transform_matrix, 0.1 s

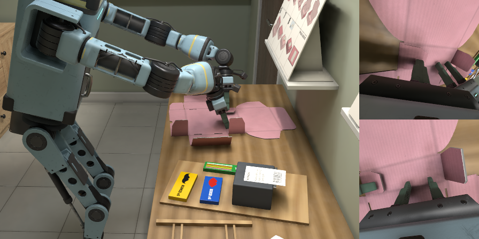R 592 -47 17, 35 0 -94, 1 -100 0, 44. L 611 70 26, 0 -50 -87, 0 -87 50, 0. Base. Camera 344 -1471 770, 4 89 -46, 100 -5 -1
right matrix: 0.937 0.007 0.350 0.592 0.007 -1.000 0.003 -0.047 0.350 0.000 -0.937 0.017; gripper: 0.044
left matrix: 1.000 0.005 0.001 0.611 0.005 -0.867 -0.498 0.070 -0.001 0.498 -0.867 0.026; gripper: 0.000
base: 0.000 0.000 0.000

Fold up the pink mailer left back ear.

right matrix: 0.940 0.014 0.340 0.591 0.013 -1.000 0.003 -0.048 0.340 0.001 -0.941 0.002
left matrix: 1.000 0.005 0.001 0.613 0.005 -0.867 -0.498 0.070 -0.002 0.498 -0.867 0.018
